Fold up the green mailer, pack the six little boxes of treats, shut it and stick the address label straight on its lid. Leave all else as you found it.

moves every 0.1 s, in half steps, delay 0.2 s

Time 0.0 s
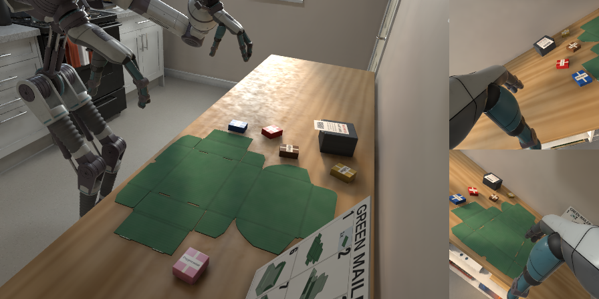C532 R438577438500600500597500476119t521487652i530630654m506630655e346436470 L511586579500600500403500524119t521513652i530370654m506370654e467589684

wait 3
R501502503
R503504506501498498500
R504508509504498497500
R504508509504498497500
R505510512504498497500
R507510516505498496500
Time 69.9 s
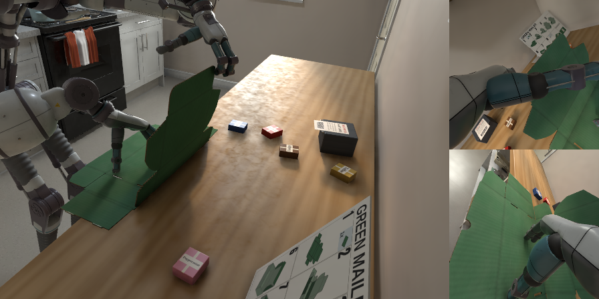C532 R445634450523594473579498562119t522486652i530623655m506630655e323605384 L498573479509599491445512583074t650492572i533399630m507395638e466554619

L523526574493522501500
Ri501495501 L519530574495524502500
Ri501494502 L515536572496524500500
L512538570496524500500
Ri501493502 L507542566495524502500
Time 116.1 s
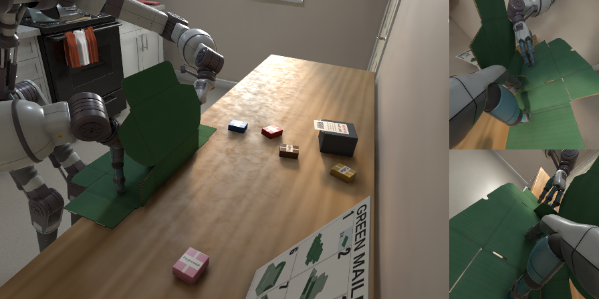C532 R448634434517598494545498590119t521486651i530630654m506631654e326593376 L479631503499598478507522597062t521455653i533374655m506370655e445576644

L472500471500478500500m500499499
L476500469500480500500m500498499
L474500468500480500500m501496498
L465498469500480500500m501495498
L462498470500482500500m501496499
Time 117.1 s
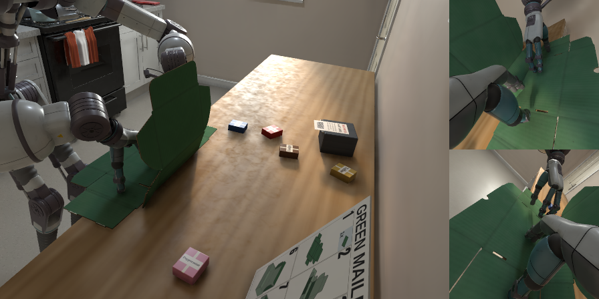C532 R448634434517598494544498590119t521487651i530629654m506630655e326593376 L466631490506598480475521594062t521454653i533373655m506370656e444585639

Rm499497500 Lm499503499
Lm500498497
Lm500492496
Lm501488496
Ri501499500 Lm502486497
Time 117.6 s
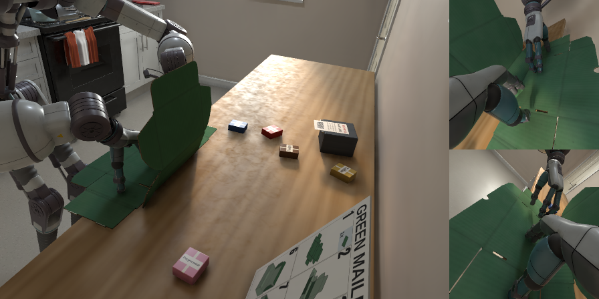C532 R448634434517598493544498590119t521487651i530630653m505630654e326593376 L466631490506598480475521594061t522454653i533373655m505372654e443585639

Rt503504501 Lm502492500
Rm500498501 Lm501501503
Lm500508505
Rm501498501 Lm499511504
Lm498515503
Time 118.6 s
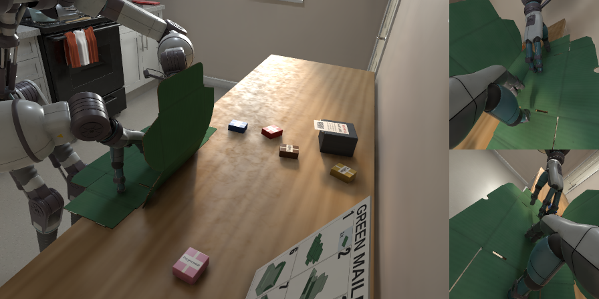C532 R448634434517598494544498590119t522487651i530629653m506630655e326593376 L466631490506598480475521594058t522454653i533373655m503379655e443585639

Ri500493502 Lm506483496
Ri500491503 Lm506486498
Ri500490503 Lm503494501
Rm500501500 Lm499505504
Ri500491502 Lm494510505
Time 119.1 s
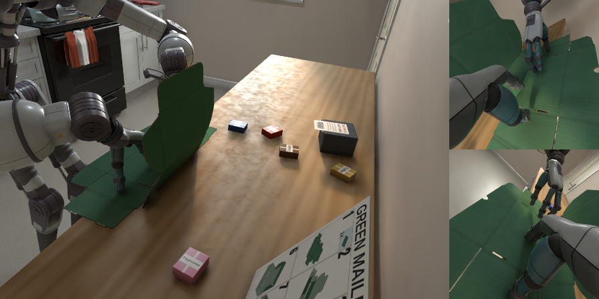C532 R448634434517598494544498590119t522487651i529626655m506629655e326593376 L466631490506598480475521594068t522454653i533373655m510359651e443585639

hold
Rt502504501 Lm497505502
Ri501492502 Lm499504502
Ri501491502 Lm498504502
Lm498504502
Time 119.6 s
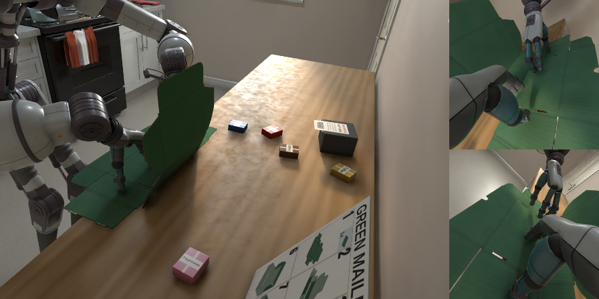C532 R448634434517598494544498590119t522487652i529625655m506630655e326593376 L466631490506598479475521594062t521455653i533373655m505371657e443585639

hold
hold
Ri501491502
Ri501490502
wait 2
Ri500490502
Rt501504500
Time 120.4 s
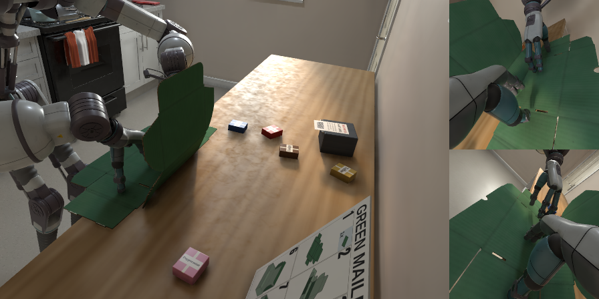C532 R448634434517598495545497589119t522487651i530623655m506630655e326593376 L466631490506598479475521594060t521455653i533373655m503375659e443585639

Ri500490502
Ri501489502
hold
hold
hold
Ri501490502
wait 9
Rt502502501
hold
hold
L504500523497500501500
L509500546496502500500
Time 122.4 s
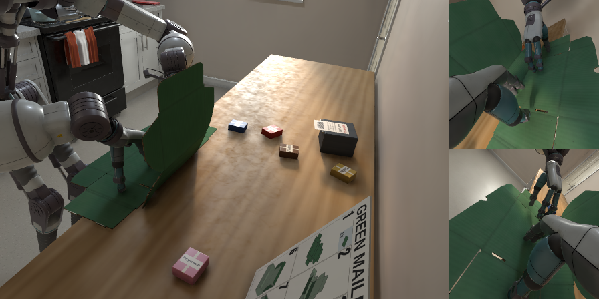C532 R448634435517598495545497589116t522488651i530620656m506630655e326593376 L466631490506598479475521594060t521455653i533373655m503375659e443585639

Ri500492502 L511500559
L511502559496502498500
Rt502503500 L511502559496500500500
Ri501493501 L510498560496500500500
Ri501494501 L508496559
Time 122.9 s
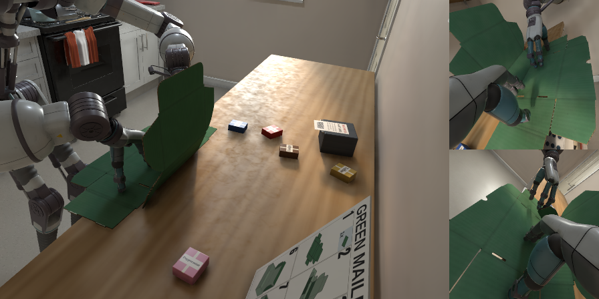C532 R448634434517598495545497589115t522489652i529620656m506630655e326593376 L469630504507597475477526594060t522454653i533373655m503375659e437576653

Rt502503501i501495501 L504496559496500500500
Ri501495501 L489494558491500500500
Rt503503501i501496501 L476490555489500499500
L481492535494500499500
hold
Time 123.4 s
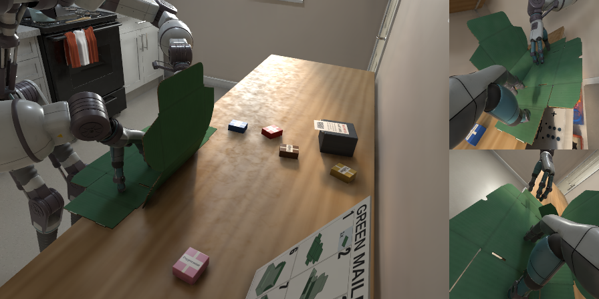C532 R448634434517598494545497589116t522489651i530621656m506630655e326593376 L466627521508594468477533592060t521455653i533373655m503375659e427564668

Ri501497501
Ri501497501
Rt503502500i501498500
Ri500499500
Rt503502501i500499500
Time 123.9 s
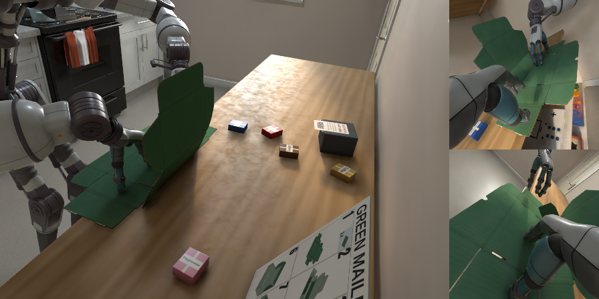C532 R448634434517598494545498589115t522490652i530622656m506630655e326593376 L466627521508594468477533592060t521455653i533373655m503375659e426562669

Rt504502501i500499500
L503502499
hold
Ri501499500
Ri501498501
Ri501497501
hold
Rt503501500i500499500
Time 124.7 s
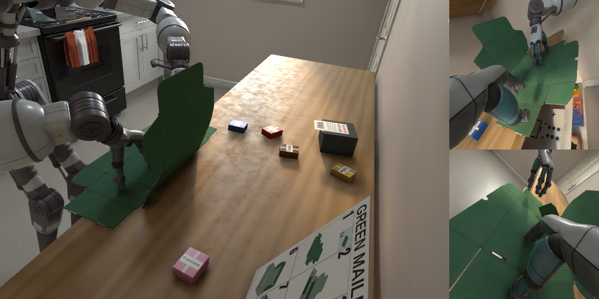C532 R448634434517598494544498590115t523490652i530622656m506630655e326593376 L466628521508594468477533592060t521455653i533373655m503375659e426562669

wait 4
Ri501498501
Ri501497501
hold
Ri501498500
Rt503501500i501499500
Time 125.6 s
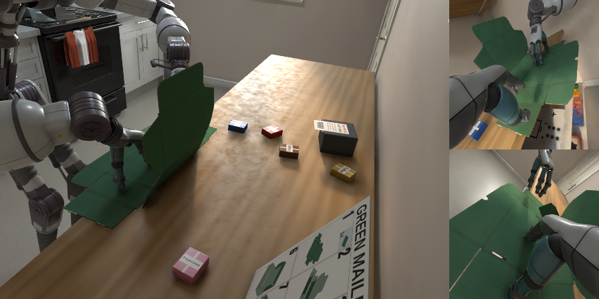C532 R448634434517598494544498590115t523490652i530622656m506630655e326593376 L466628521508594468477533592060t521455653i533373655m503375659e426562669

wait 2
Ri500498500
hold
Ri500496501
Ri501497501
Ri501496501
Ri500494502
hold
Ri500495501
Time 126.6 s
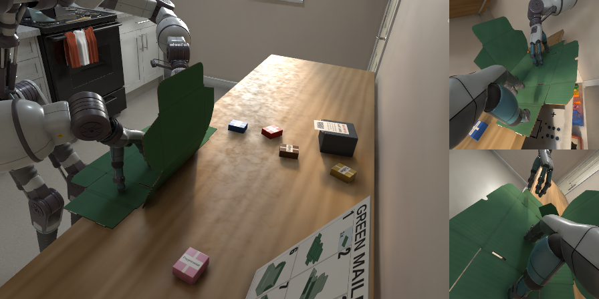C532 R448634434517598494544498590116t523490651i530622656m506630655e326593376 L466628521508594468477533592060t521455653i533373655m503375659e426562669

Ri501496500
Ri501497500
hold
Ri500494502
hold
Ri501495501
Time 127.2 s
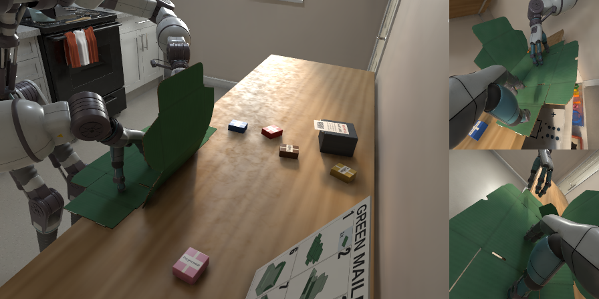C532 R448634434517598494544498590116t523490651i530622655m506630655e326593376 L466628521508594468477533592060t521455653i533373655m503375659e426562669

Ri501496500
Ri501497500
Ri501496501
hold
Ri500495501
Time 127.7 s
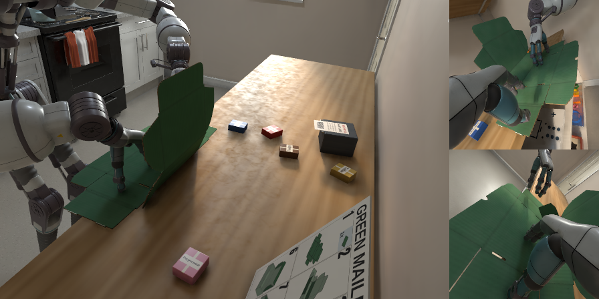C532 R448634434517598494544498590116t523490651i530622655m506630655e326593376 L466628521508594468477533592060t521455653i533373655m503375659e426562669

Ri500494502
Ri500493502
Ri500494501
Ri501496500
Ri501497500
Ri501496501
hold
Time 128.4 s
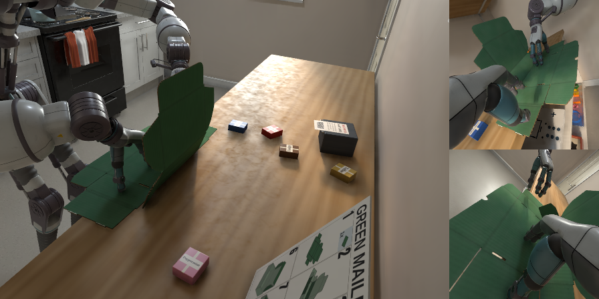C532 R448634434517598494544498590116t523490651i530622655m506630655e326593376 L466628521508594468477533592060t521455653i533373655m503375659e426562669

Ri501495501
Ri500494501
hold
Ri500492502 L495500497
L473496494496500500500
L451492489492500498500
Ri501494501 L440492485490500497500
L437494481490500497500
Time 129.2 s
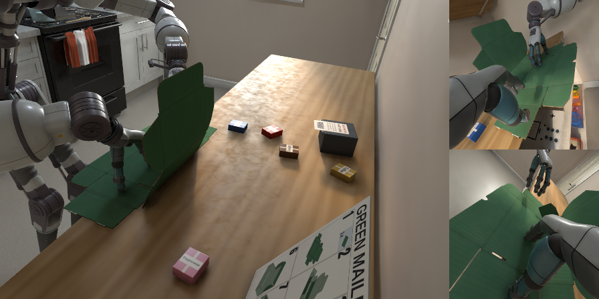C532 R448634434517598494544498590116t523489651i529621656m506630655e326593376 L461627520509593466477535591060t521455653i533373655m503375659e424562671

L440496481489500499500
Ri501493501 L441498479489500499500
Ri500493502 L442502477490500497500
Ri500492502 L443508475490500497500
L445512472489502499500
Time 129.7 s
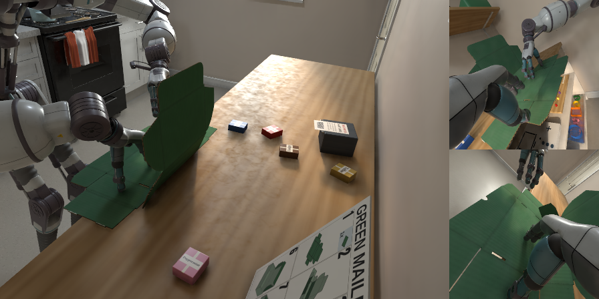C532 R448634434517598494544498590116t523490651i530621656m506630655e326593376 L443625514511589456478545587060t521454653i533373655m503375659e417570672

Ri501494501 L448516469489502499500
L452522467492500498500e470566484
Ri501495501 L455530466492500498500
L460536464490500497500
L467542464490500497500
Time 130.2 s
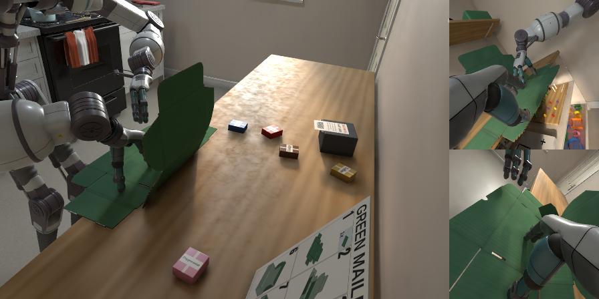C532 R448634434517598494544498590116t523489651i530621656m506630655e326593376 L429631506513585448480553582060t521455653i533373655m503375659e409586669

Ri500495501 L480548466490500497500
L492546468492500498500
Ri500496501 L508530468496500500500
L523510467
L531502465
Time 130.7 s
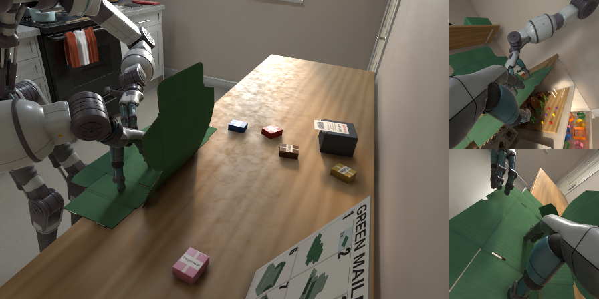C532 R448634434517598494544498590116t523490651i529621656m506630655e326593376 L426640497514581443481559579060t521455653i533373655m503375659e401603662

L529502468
L517500482
Ri501497500 L506500494t500498499
Lt500496498
L503500499t499497498
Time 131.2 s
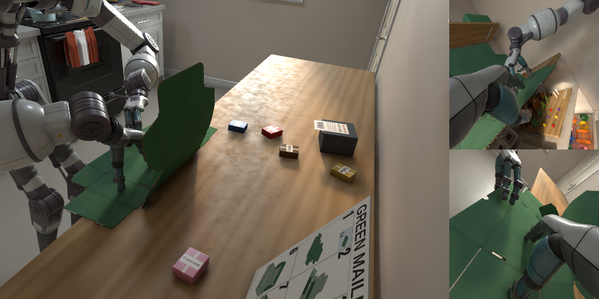C532 R448634434517598494544498590116t523490651i529622656m506630655e326593376 L431640491514581443481559579061t522455653i533373655m503375659e406606656

Lt499497498
Ri501496501 Lt499496498
Ri501495502 Lt499494497
Ri501494502 Lt499493497
Ri501493501 Lt500492497
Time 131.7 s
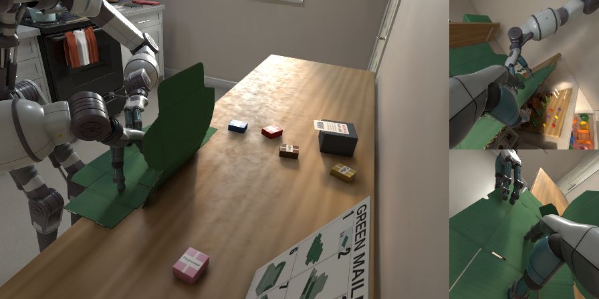C532 R448634434517598494545498590116t523490651i529622655m506630655e326593376 L431640491514581443481559578056t522451650i533373655m503375659e406606656

Ri502494501
L501498498t501496500
Ri502492502 L501488498502498501500t501500501
L499478497t501503503
Ri501493502 L499474497504496502500t500506503
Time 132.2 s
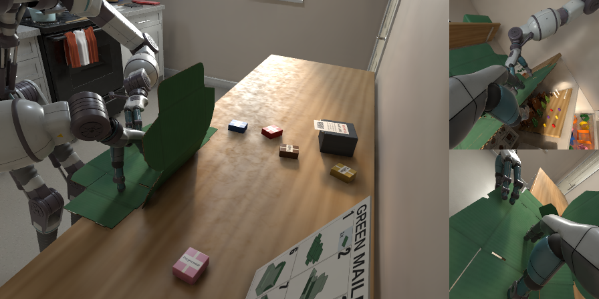C532 R448634434517598494545498589116t523489651i530621656m506630655e326593376 L431639492515581443480559578052t523447649i533373655m503375659e406606656

Ri501494501 L502472496506492501500t499506502
L505470496508492502500t497504500
Ri501495501 L507470495508492502500t496498498
L511470492508490502500t495495497e516506484
L512470491508490502500t495490496
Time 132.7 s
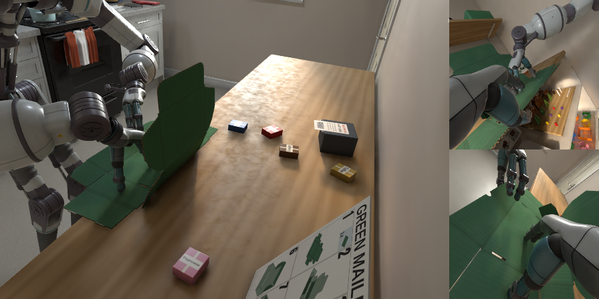C532 R448634434517598494545497589115t523490651i529622656m506630655e326593376 L432632491517584449473554580063t522457652i533373655m503375659e407607654

Ri502495501 L516470491508490502500t498486495
L518472492508490502500t502482494
L520470488508490502500t505480494
L521472487505490503500t508482494
L526476487504488502500t508488495
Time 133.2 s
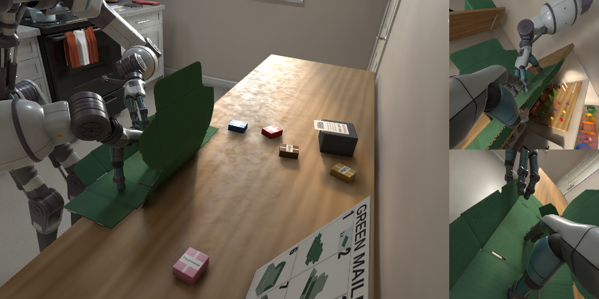C532 R448634434517598494545497589115t523490651i529622656m506630655e325593376 L436625489519588456465548580052t521446649i533373655m503375659e411610648

L528482486502486501500t505497498
L529486484503484499500t499507501
L529488484503484499500t493516503
L531492485503484499500t488519504
Ri503495501 L533498486502484501500t487517503
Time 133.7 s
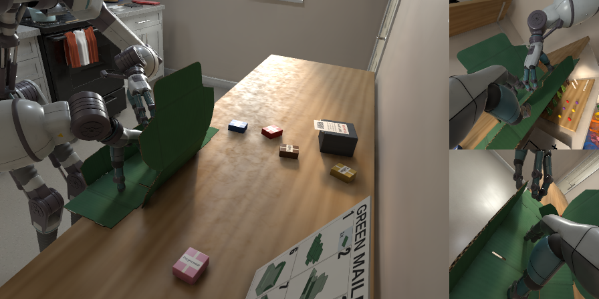C532 R448634434517598494545498589115t524490651i529621656m506630655e326593376 L443620486523589460455546576055t527449649i533373655m503375659e413617638

Ri503494501 L533502486502486501500t488509501
L533504486501486498500t491502500
Ri503496501 L530508487501486498500t495499500
L528510486502486501500t499498500
Ri502496501 L526512487502488501500t504498500
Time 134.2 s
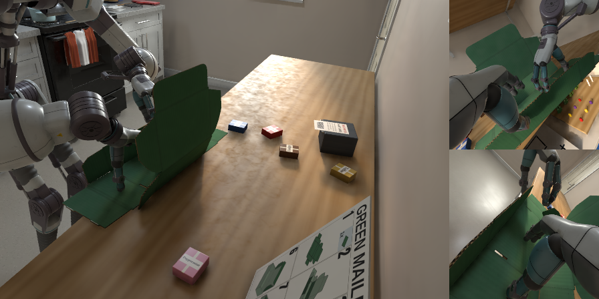C532 R448634434517598494545498589114t525490652i529620656m506630655e326593376 L450620483528589464445545570074t514469653i533373655m503375659e412623629

Ri502496501 L523514487500490500500t507498500e499514477
Rt500501500 L519514490501492498500t509498500
Rt499501500 L516512491501492498500t507497500
L513508493
Lt500494500
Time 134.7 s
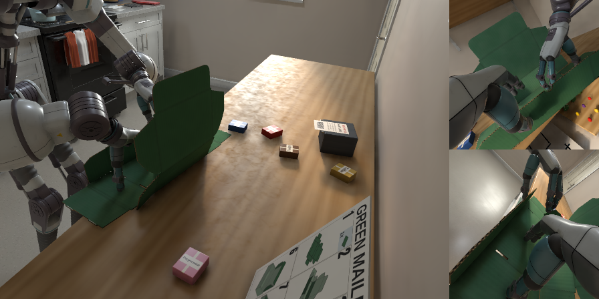C532 R448634434517598494545498589114t525490651i529619656m506630655e326593376 L455623481530590468438544565078t522473654i533373655m503375659e412627623

Lt495494499
Lt492493499
Rt499501500 Lt491494498
L504504497t492494498
Ri503497501 Lt494495498
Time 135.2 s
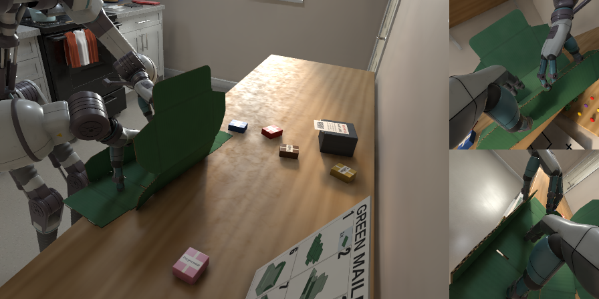C532 R448634434517598494546498589114t525490651i529619656m506630655e326593376 L456623481531590468437544564076t518471654i533373655m503375659e412627622

Ri503495501 Lt496495499
Rt498501500i503496501 Lt500496499
Ri503497501 Lt502496500
Lt505497500
Ri503498500 Lt506497500
Ri503499500 Lt507497500
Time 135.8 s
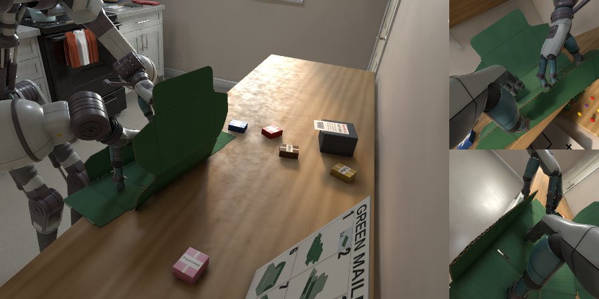C532 R448634434517598494546498589114t525490651i530619656m506630655e325593376 L456623481531590468437544564076t516471654i533373655m503375659e411627623

hold
Rt498501500 Lt503496500
Lt500495499
Ri502499500 Lt497495499
Rt497501500 Lt495494499
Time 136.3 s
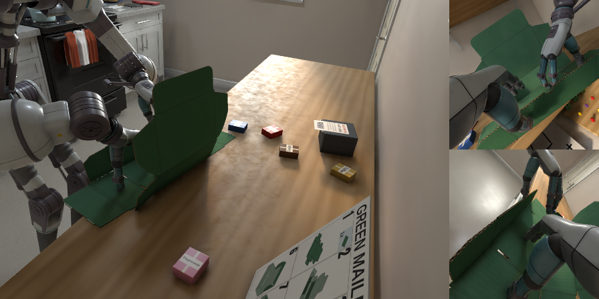C532 R448634434517598494546498589114t525490651i530620656m506630655e325593376 L456623481531590468438544564077t520472654i533373655m503375659e411627623

Lt494494499
Ri502498501 Lt494494499
Ri502497501
hold
Ri502496501 Lt499496499
Ri502495501 Lt501496499
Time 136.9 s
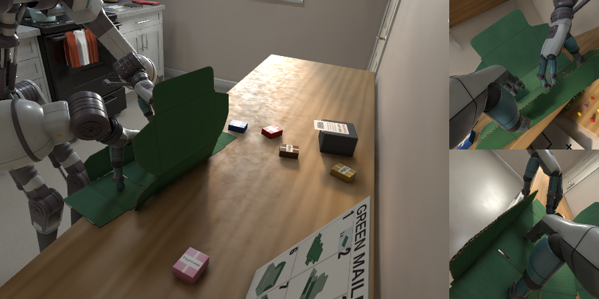C532 R448634434517598494546498589114t524490651i530620656m506630655e325593376 L456623481531590468437544564076t516470654i533373655m503375659e411628622

Rt497501500 Lt502496499
Ri502496501 Lt503497500
Ri502496501 Lt503497500
Lt503496500
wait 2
Rt496502501i502497501 Lt501495499
Lt500495499
Ri502498501 Lt499495499
Ri503499500 Lt498495499
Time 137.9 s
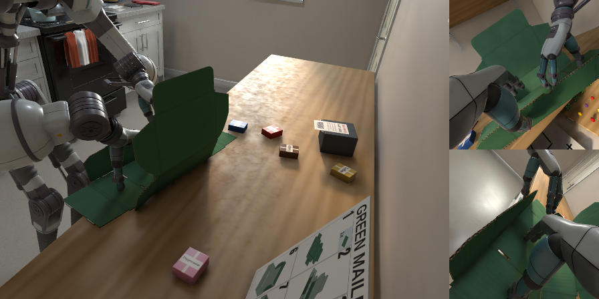C532 R448634434517598494546497589114t522490651i529620656m506630655e325593376 L456623481531590468438544564077t519471654i533373655m503375659e411627623

hold
Rt499501500i503500500
hold
Ri502499500
Ri502500500 Lt500495499
hold
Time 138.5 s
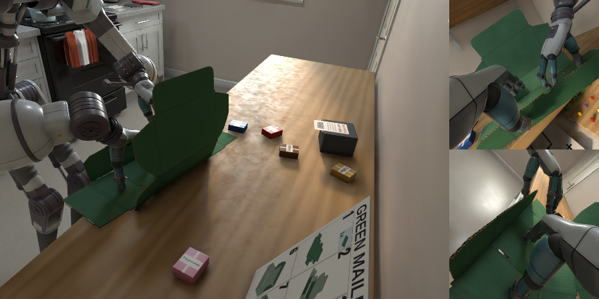C532 R448634434517598494546498589114t522491652i530621656m506630655e325593376 L456623481531590468437544564077t517471654i533373655m503375659e411627623

Ri502499501 Lt501495499
Ri502499500
Ri502500500
Rt500501500i502501499 Lt501496500
hold
hold
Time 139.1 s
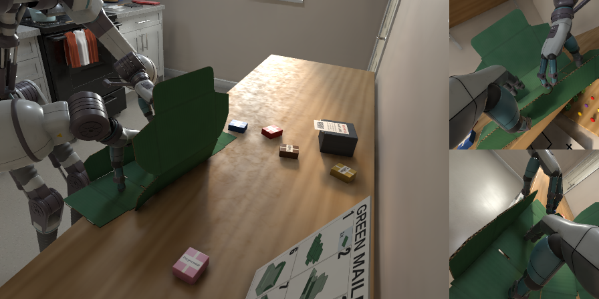C532 R448634434517598494545498589114t522491652i530621656m506630655e325593376 L456623481531590468437544564077t518471654i533373655m503375659e411627623

Lt501495499
Rt501500500
Ri501498501
hold
Ri501497501
Ri501496501
Lt500495499
hold
Rt501501500
hold
hold
Rt502501500
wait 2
Lt500495500
hold
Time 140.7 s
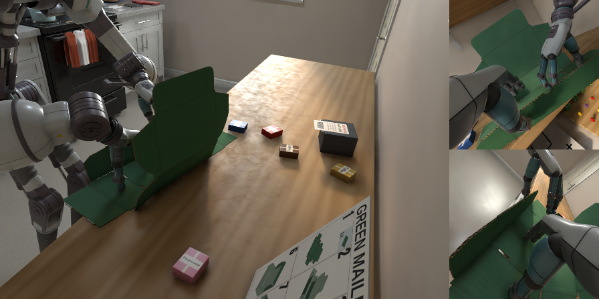C532 R448634434517598494545498589115t522490651i530621656m506630655e326593376 L456623481531590468437544564076t518471654i533373655m503375659e411627623

hold
Rt502501501i501496501 Lt500495499
hold
Rt503501501
Rt503501500i501497500
Ri501498500
Ri501497501
Ri501497501
Ri501496501
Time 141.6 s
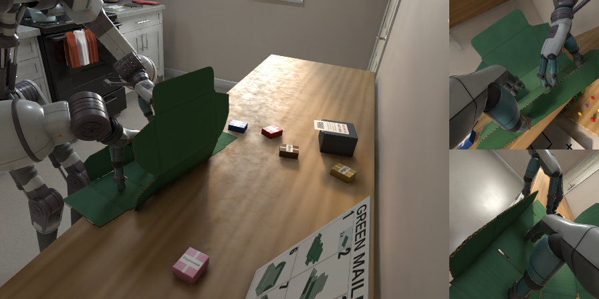C532 R448634434517598494545498589115t523490651i530621656m506630655e326593376 L456623481531590468438544564076t518471654i533373655m503375659e411627623

Lt501496499
Ri501496501
hold
Lt501496500
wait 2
Ri501497501
hold
Ri501497500
Ri501498500
Ri501499500
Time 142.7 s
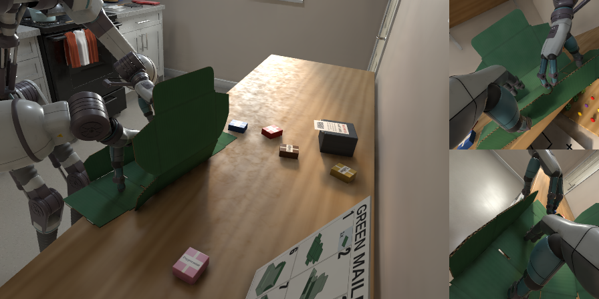C532 R448634434517598494545498589115t523490651i529621656m506630655e326593376 L456623481531590468438544564077t518471654i533373655m503375659e411627623

Ri501496501
hold
hold
hold
hold
Ri501496501 Lt500495499
hold
hold
hold
hold
hold
hold
hold
hold
Lt501496499
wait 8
Ri502496501
hold
hold
hold
hold
hold
hold
Ri501497501
hold
Lt500495500
Ri501498500
R499516497502500505500 L494498494
R502516496506500515500i501499500 L482496488500496500500
